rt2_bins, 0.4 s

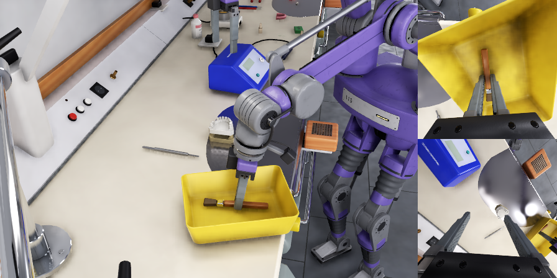R 537 -140 241, 0 0 -100, 0 100 0, 80. L 714 203 20, 11 -9 -99, 61 79 0, 13. Camera 1113 800 682, -40 -72 -56, -86 50 -3

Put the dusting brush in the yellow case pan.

0 128 128 128 128 128 128 0 128 128 128 128 128 128 170
